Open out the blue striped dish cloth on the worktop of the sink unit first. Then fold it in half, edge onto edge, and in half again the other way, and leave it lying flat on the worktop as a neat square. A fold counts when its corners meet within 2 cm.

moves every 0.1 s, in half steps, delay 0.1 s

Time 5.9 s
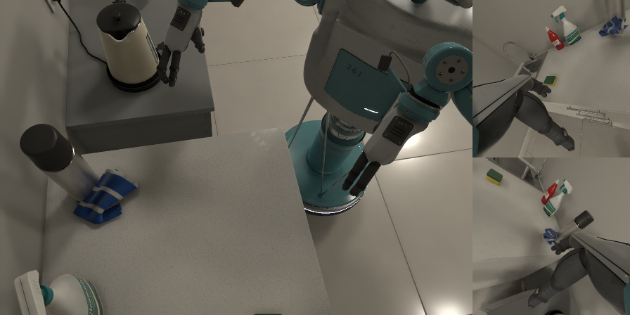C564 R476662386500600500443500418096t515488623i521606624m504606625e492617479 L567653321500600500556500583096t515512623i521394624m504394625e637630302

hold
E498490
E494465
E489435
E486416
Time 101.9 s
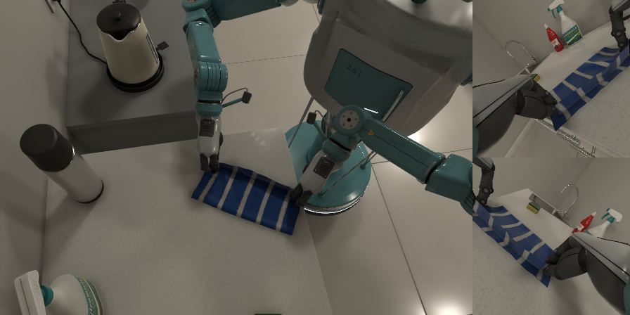C564 R493703340508596472481474405000t514541625i522549625m503548626e481677448 L543703323476596484544525586000t512453623i523449626m503449625e619644306

R500498500t501488500i499518501m502515500 L501498501t503518501i499487499m501489500
R500498506t502487501i499514500m501512500 L501498507t505520502i499486499m501491499
R504498513t500494500i500506499m500504500 L504496513t502509501i499494500m500496500
R507496521t500499500i500499500 L507496521t500501500i500499501m500499500e487492507
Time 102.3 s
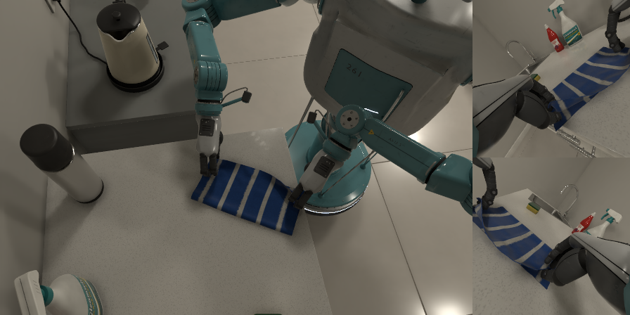C564 R493703341508596472481474405020t515530624i521565625m504564625e481677449 L544703323476596484544525586020t515471624i521436624m504436625e619644306

R509494527 L509496527
R511490531m500499500 L509490530i500502500m500501500
R512484530 L509482530
R509472524 L509472524
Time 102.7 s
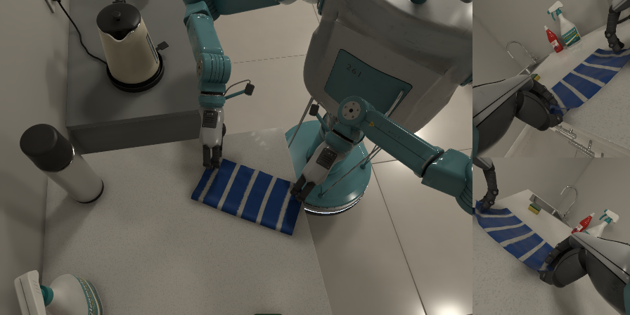C564 R495701347508596472481474405018t515530624i521564626m504564625e480674455 L546701329476596484544525586019t515470624i521436625m504436625e616642307

R505462514 L507462516
R501458504 L503458506
R500462500 L499462499
R499478499 L499478499
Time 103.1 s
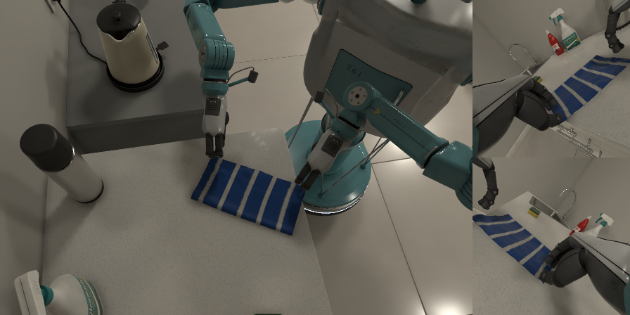C564 R496693350508596472481474405018t515530624i521563626m504563625e479671455 L547693332476596484544525586018t515470624i521437625m504437625e617638307

R499492499
hold
hold
R503500492503502500500t500498500i500502500m500502500 L504500499496506501500t500504500i500496500m500496500e507492499
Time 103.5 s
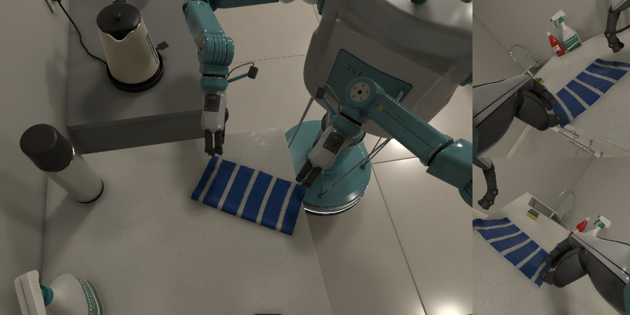C564 R496691349508596472481474405018t515530624i521563626m504563625e479671455 L547691332476596484544525586018t515470624i521437625m504437625e617638307

R507498482 L510502496491512506500
R512496469504502501500 L516504493487520507500
R515496461507502502500 L520506495486526508500
R516494456508504500500 L520506495484528510500
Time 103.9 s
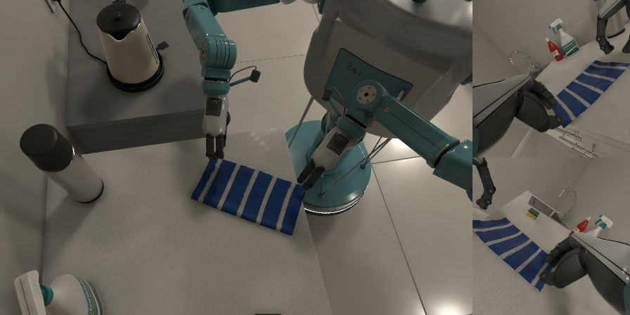C564 R497691345508596475480477405022t515528624i521565626m504565625e479673445 L549692331471593480552533579026t515474624i521433625m504433625e623637305

R518494458508504500500 L521506496483528511500e544500485
R516494459507502502500 L521508496481528510500e544500485
R519496459507502502500 L521508493483528508500e548502487
R526498455508504500500 L520510492486528511500e558510485
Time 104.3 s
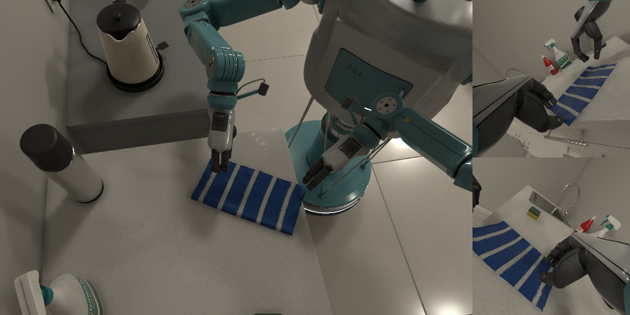C564 R501690336507598480478482404022t515528624i521565626m504565625e480674431 L553693330459588476564546561026t515474624i521433625m504433625e632637302

R536498451508504500500 L520512492486526514500e558514485
R549500447508504500500 L520516492486526517500
R558504444508506500500 L519518490487526518500e575542489
R562506440510506502500 L519518490488526520500e585552493
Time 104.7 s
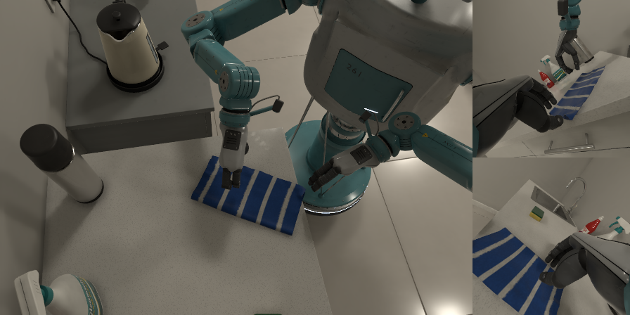C564 R509690326507599487475489404022t515528624i521565626m504565625e485674414 L556696328445580476569559542026t515474624i521433625m504433625e646643299

R565506443511506500500 L519518490488526520500e589558500
R565508446511506500500 L514518492488526520500e585558507
R563512447508504500500 L511518492488526520500e578554514
R563516450508504500500 L511522492490524518500e562550518
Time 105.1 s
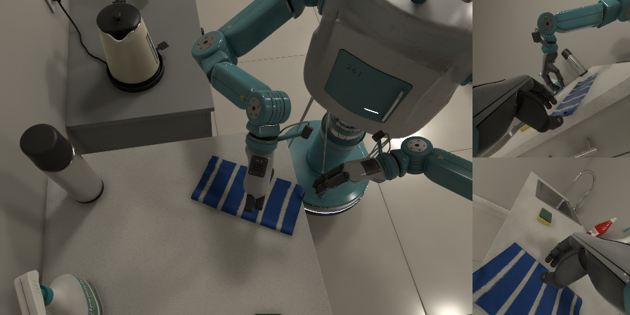C564 R523692314506600495470497405022t515528624i521565626m504565625e495672397 L559699326431570481566572524026t515474624i521433625m504433625e663655301

R560522456510506499500 L510524493491522517500
R554530461510506499500 L504526493493520518500
R547534468508504500500 L500522494494518517500
R531534481 L500520497496514513500
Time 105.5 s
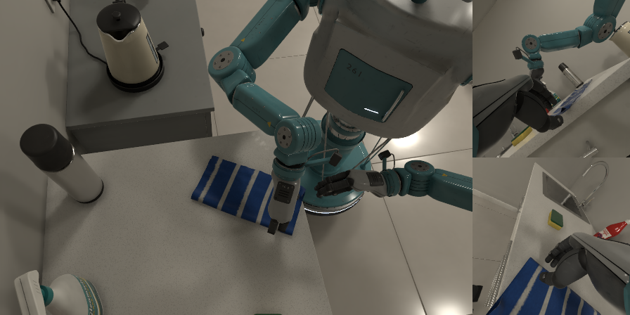C564 R535697305507600502467504406022t515528624i521565626m504565625e506672386 L560704325420559489559581509026t515474624i521433625m504433625e670662303

R517530489 L501514499498510507500
R506526497e501506501 L500510500500508506500
R503520500 L500508500500506503500
hold
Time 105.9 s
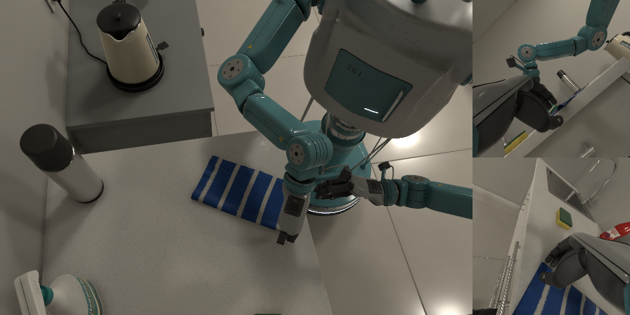C564 R539703303506600503467505406022t515528624i521565626m504565625e508673386 L561707325416555494554584504026t515474624i521433625m504433625e670664304

hold
hold
hold
R499502501
R500506500
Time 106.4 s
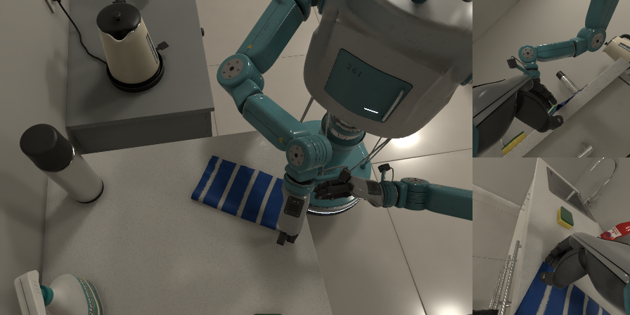C564 R539704303506600503467505406022t515528624i521565626m504565625e508674386 L561707325416555495554584503026t515474624i521433625m504433625e670664304

R500510500
R500512500
R500510500t500503500i500496500m500498501
R501512504t500506500i500494500m500496501
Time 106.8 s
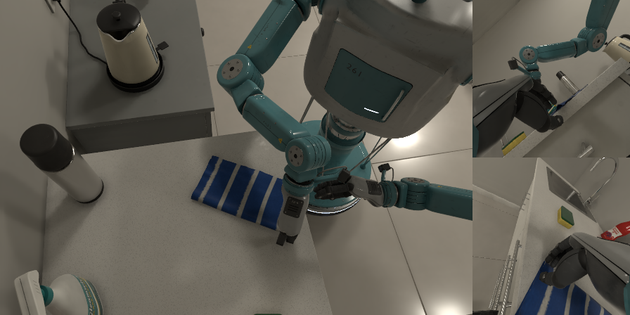C564 R539705303506600502467504406021t515528624i521565626m504564625e508674386 L561707325416555494554584503026t515474624i521433625m504433625e670664304

R503510506i500493500
R503510509t500505500i500493499m500496500
R503510509t500505500i500493499m500496500
R501508507t500504500i500494500m500496501
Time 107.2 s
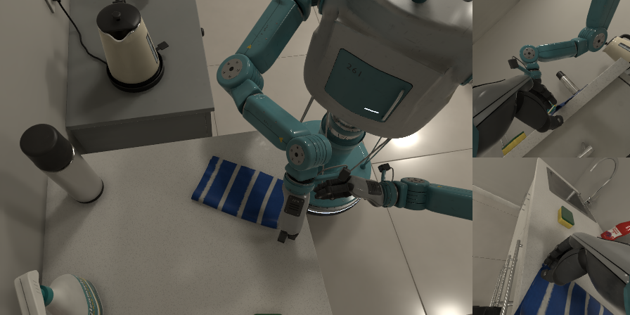C564 R539705304506600503467505406006t515535624i521556625m504558625e507675387 L561707325416555495554584503026t515474624i521433625m504433625e670664304

R501508507t500504500i500495500m500496501
R501508507t500504500i500494499m500496500
R501508507t500504500i500493498m500496500
R500508506t500505500m500495500
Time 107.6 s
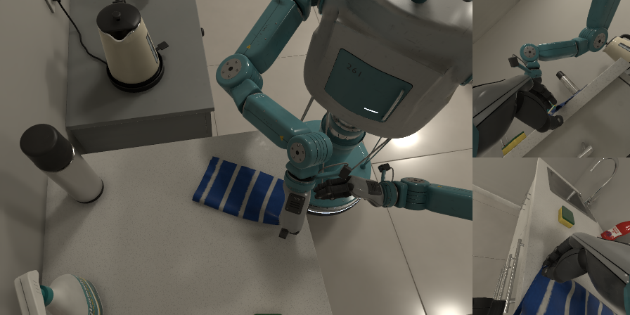C564 R540705305506600503467505406000t515538625i521553626m504553625e507675387 L561707325416555495554584503026t515474624i521433625m504433625e670664304

Rt500501499i500498499m500495500
R499508501m500494499
Rt501511497i499493498m500497499
Rt503527490i498484493m501494496
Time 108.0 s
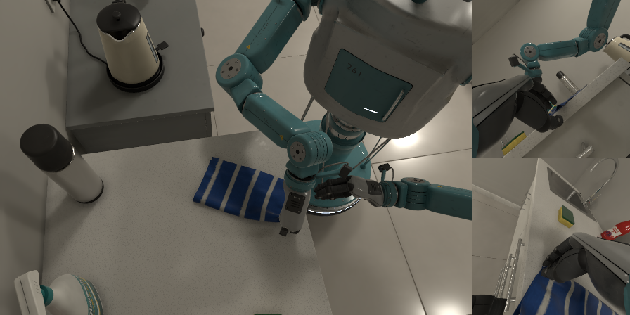C564 R540705305506600503467505406000t515537625i521552626m504549625e507675387 L561707325416555495554584503026t515474624i521433625m504433625e670664304

Rt505540480i497475487m501490493
Rt506542476i497473485m501487492
hold
R500500500t506541476
R500502500
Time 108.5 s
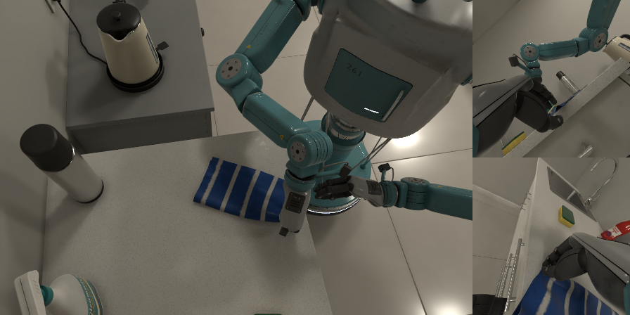C564 R540705305506600503467505406000t515540625i522551626m504550625e507675387 L561707325416555494554584503026t515474624i521433625m504433625e670664304

R501504499t506541476
R506500497
R511498497
R514498495
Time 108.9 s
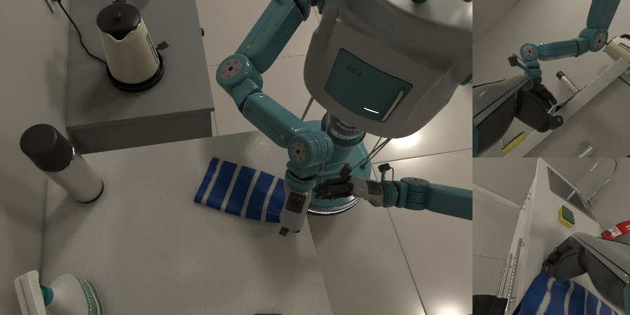C564 R541705305506600503467505406000t515540625i522551626m503550625e508675386 L560707325416555495554584503026t515474624i521433625m504433625e670664304

R516498496
R513498496
R510500496
hold
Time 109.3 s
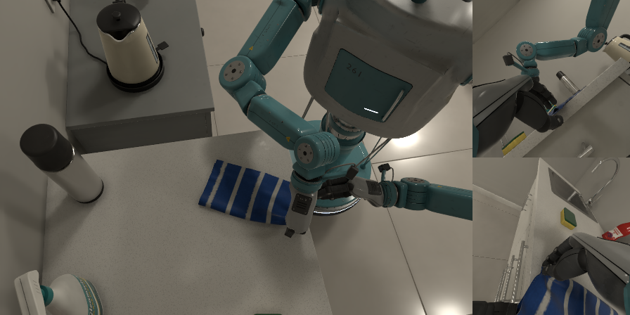C564 R544704304506600503467505406000t515540625i522551626m503550625e510675385 L561707325416555495554584503026t515474624i521433625m504433625e670664304

R503500500501500499500
hold
R500500500
hold
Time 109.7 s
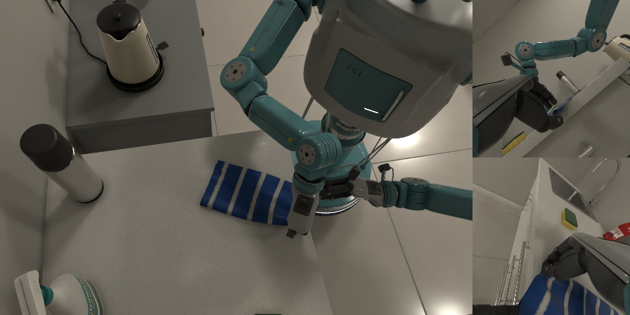C564 R544704304507600504467506406000t515540625i522551626m503550625e510674385 L561707325416555495554584503026t515474624i521433625m504433625e670664304

Lt500503500i500497500m500497500
L496504499
L490506498
L482506498
L475504500
L470502498
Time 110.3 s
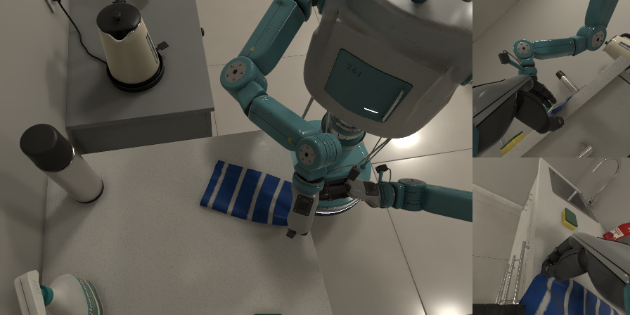C564 R544704304507600504467506406000t515540625i522551626m503550625e510674385 L558708325416555495554584503032t515477624i521430625m504430625e666665303

L470500498
L475498497501500501500
L482498498
L492500500
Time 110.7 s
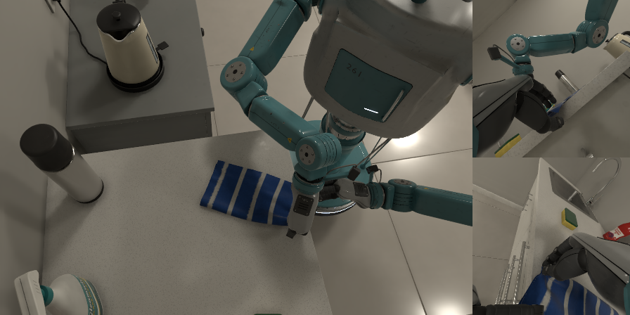C564 R544704304507600504467506406000t515540625i522551626m503550625e510674385 L552708324416554495554584504032t515477624i521430625m504430625e662666302

hold
hold
Lt500498500i500503500m500503500
Lt500496500i500504500m500505500
Li500504500m500505500
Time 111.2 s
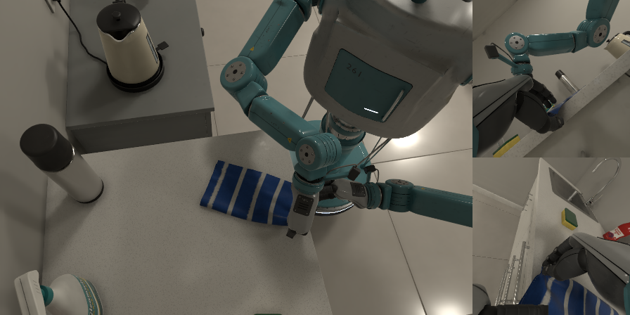C564 R544704304507600504467506406000t515540625i522551626m503550625e510674385 L551708324416554495554584504029t515476624i521431625m504431625e661666302

Lt500497500i500504500m500505500
Lt500497500i500504500m500505500
Li500505500m500505500
Lt500497500i500505500m500505500
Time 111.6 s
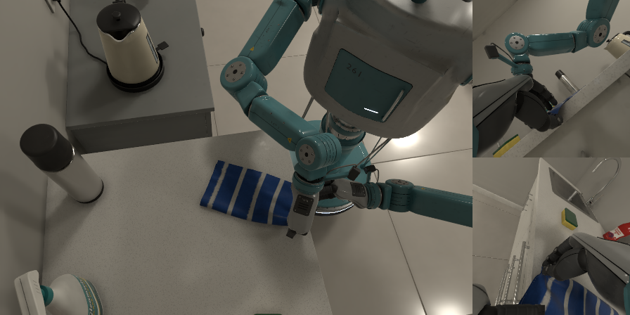C564 R544704304507600504467506406000t515540625i522551626m503550625e510674385 L551708324416554495554584504019t515472624i521437625m504438625e661666302

Lt500497500i500505500m500505500
Lt500497500i500505500m500505500
Lt500497501i500505500m500505500
Lt500497501i500505500m500506500
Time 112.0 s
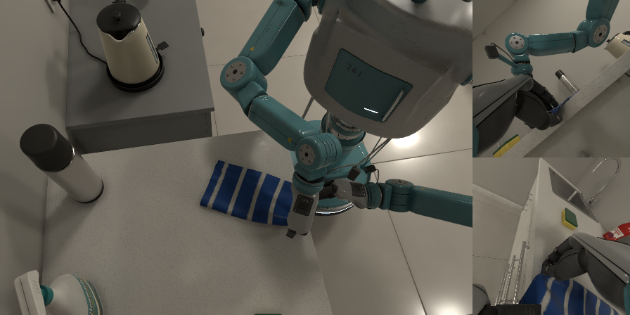C564 R544704304507600504467506406000t515540625i522551626m503550625e510674385 L551708324416554495554584504010t515468624i521443625m504444626e661666302

Ri496472484 Lt500496500i500505500m500506499
Lt500494500i500506500m500507499
Lt500494500i500506499m500502499
Lt500494500i500506499
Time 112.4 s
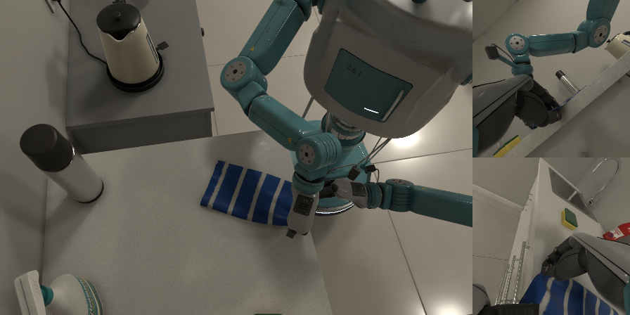C564 R544704304507600504467506406000t515540625i522551626m503550625e510674385 L551707324416554495553584504002t515464625i521447626m504446627e662666302

Lt500492499
Lt500491499i500505498
Lt501485495i499509497m501506497
Lt503470486i497519491m501512494
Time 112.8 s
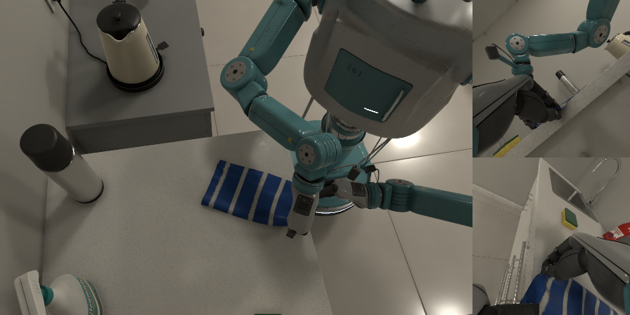C564 R544704304507600504467506406000t515540625i522551626m503550625e510674385 L551707324416554495554584504000t515463626i522450626m504446626e662666302

Lt506457476i496528485m501517492
Lt506456475i495529484m501516492
hold
hold
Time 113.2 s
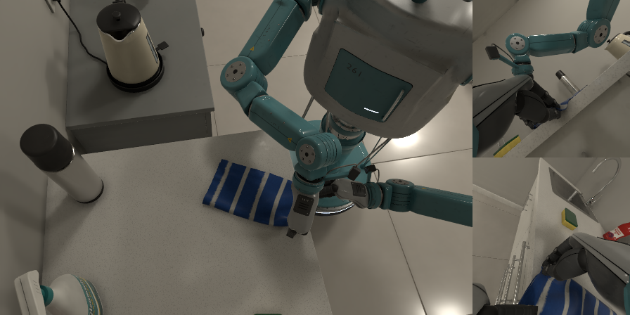C564 R544704304507600504467506406000t515540625i522551626m503550625e510674385 L551707324416554495554584504000t515462625i522450626m505450625e662666302

hold
hold
R497498500499500499500 L497500500
R496494501497500497500 L497496500499500499500
R493490501499500496500 L496488501
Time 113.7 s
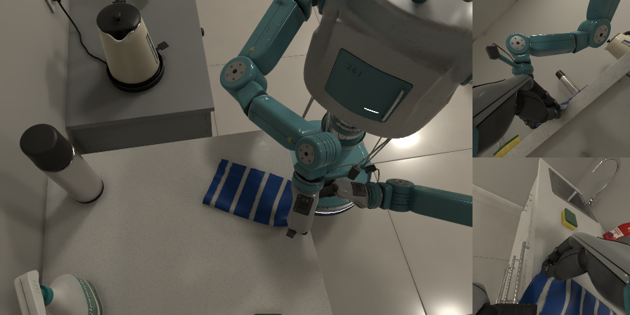C564 R544704304508600503467505406000t515540625i522551626m503550625e509675385 L551707324416554495554584503000t515461625i522450626m505450625e662666302

R491488503497500494500 L494480503500500497500
R487484504495500489500 L489472503497502494500i495529483e493472493
R480480508492500480500 L483466505493502490500e485460490
R464474512491500473500 L472458511489504483500
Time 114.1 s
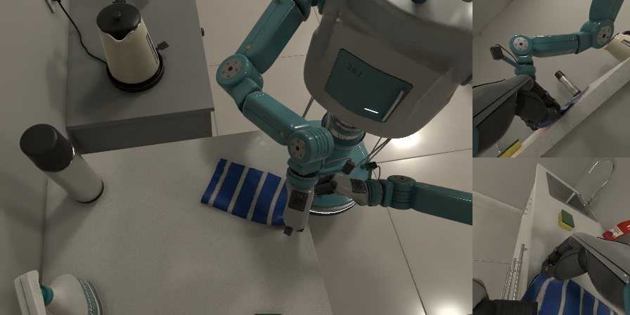C564 R541700305517599499467505406000t515540625i522551626m503550625e506676389 L549702325418557494557582501000t515461625i522450626m505451625e660661301

R454472516489500469500 L463450513488504479500
R443474519488500464500 L453452518485506476500
R437480522488500464500 L447460520484506471500e419398500
R430484523488500464500 L439468523484506471500e405386511
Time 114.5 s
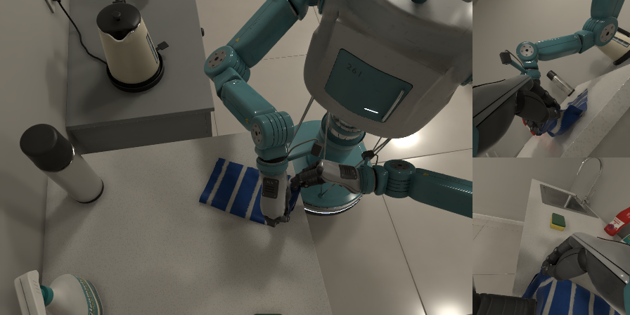C564 R531694309540591491468505405000t515540625i522551626m503550625e497680400 L540693328429570490571570490000t514461625i522450626m505451625e648644299

R427488526488500464500 L435472524481504471500
R425496526488500464500 L430484526481504471500
R422504525488500467500 L427492528482504470500
R422512525489500469500 L426506527484506471500
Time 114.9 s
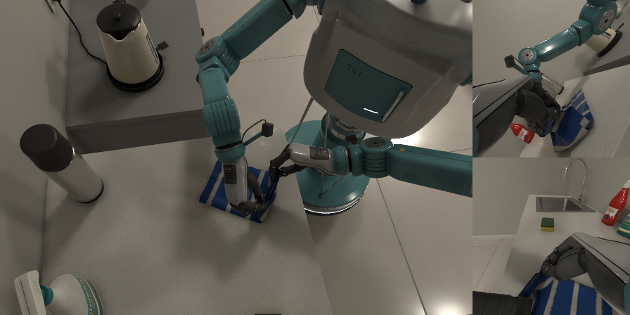C564 R516693314562577484470504405000t515540625i522551626m503550625e492685412 L526690333445582482583551479000t514461625i522450626m505451625e626623308

R425518526491500473500i496473485 L426516527484506471500e403454566
R435522521492500477500 L432522524485504476500e413482559
R443524519492500480500 L440524524488502481500e426496552
R456524515495500486500 L452526519490502487500e441508540
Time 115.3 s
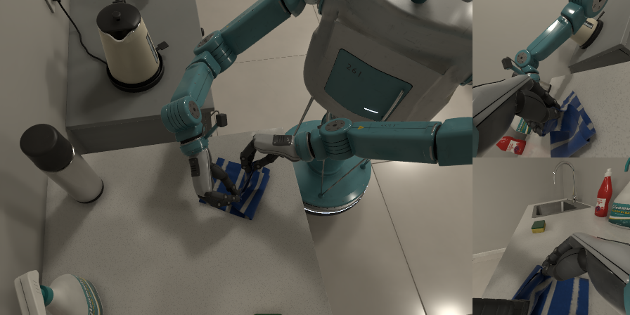C564 R502696319574563479471503404000t515540625i522551626m503550625e491688419 L512694338460588474590533471000t514461625i522450626m505451625e608617320

R463522513497500491500 L459528515494502491500e456516529
R467522512499500493500 L464530512496502493500e460522525
R469524511500500494500 L467532512496502493500e461526523
R474520508499502496500 L473524509496500496500e474520517
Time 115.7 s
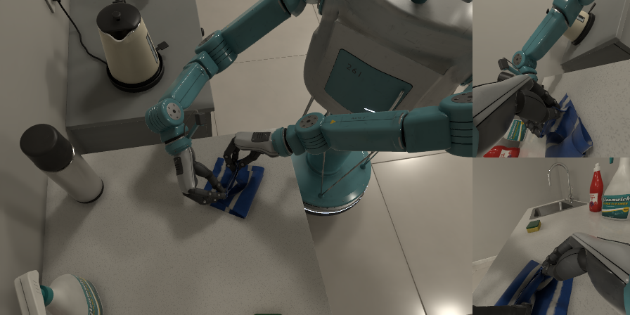C564 R495701322578559478471503404000t515540625i522551626m503550625e491689420 L504700341465589471591526468000t514461625i522450626m505451625e598621326

R483514505 L481518507497500497500e481516512
R491508503499500499500 L491510503e490508507
Le496500504
hold
